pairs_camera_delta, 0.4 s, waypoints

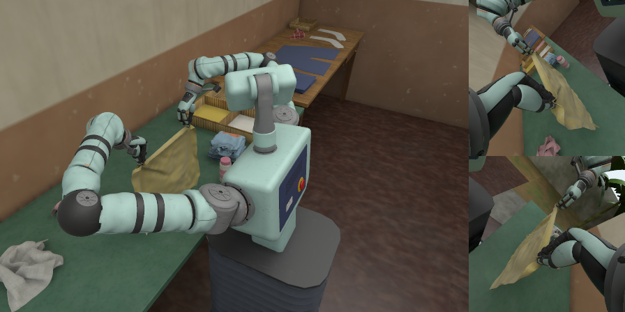R -171 -118 1235, -2 80 60, -61 47 -64, 0, tips 14 34 105, 18 43 106, 3 37 104. L -292 18 1056, -2 80 60, -40 54 -74, 0, tips 10 -35 105, 18 -40 105, 3 -40 105. Base. Camera 1016, 2 -80 -60

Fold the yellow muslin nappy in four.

R: position x=+7 y=+28 z=+17 rotation rx=+0.1 ry=+0.1 rz=+0.0 grip=+1 thumb thumb_x=+3 thumb_y=+31 thumb_z=-17 index index_x=-3 index_y=-21 index_z=-11 middle middle_x=+1 middle_y=-7 middle_z=-5 | L: position x=+8 y=+23 z=+16 rotation rx=-0.2 ry=+0.4 rz=-0.6 thumb thumb_x=+6 thumb_y=-30 thumb_z=-17 index index_x=-3 index_y=+19 index_z=-10 middle middle_x=+2 middle_y=+9 middle_z=-5 | base forward=+0 left=+0 turn_left=+0.0
